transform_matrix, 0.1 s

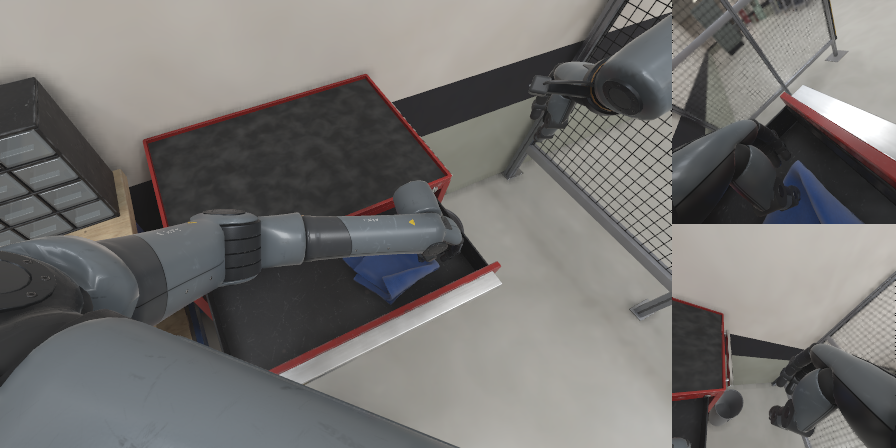R 631 -137 1261, 13 1 -99, 99 6 13, 26, tips 17 25 123, 25 68 125, 6 68 125, -14 68 121. L 547 -62 911, -9 10 -99, -57 81 14, 36, tips 17 -20 123, 26 -73 124, 6 -73 124, -15 -73 121. Camera 116 23 1644, 50 18 -84, 34 -94 0
right matrix: -0.063 0.989 0.134 0.631 0.998 0.062 0.010 -0.137 0.001 0.135 -0.991 1.261; gripper: 0.026; thumb: 0.017 0.025 0.123; index: 0.025 0.068 0.125; middle: 0.006 0.068 0.125; ring: -0.014 0.068 0.121
left matrix: -0.817 -0.568 -0.095 0.547 -0.576 0.811 0.101 -0.062 0.019 0.137 -0.990 0.911; gripper: 0.036; thumb: 0.017 -0.020 0.123; index: 0.026 -0.073 0.124; middle: 0.006 -0.073 0.124; ring: -0.015 -0.073 0.121

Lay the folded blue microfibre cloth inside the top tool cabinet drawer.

right matrix: -0.063 0.989 0.135 0.630 0.998 0.062 0.009 -0.136 0.001 0.135 -0.991 1.262; ring: -0.015 0.068 0.120
left matrix: -0.807 -0.585 -0.080 0.542 -0.590 0.800 0.106 -0.047 0.002 0.133 -0.991 0.941; middle: 0.006 -0.074 0.125
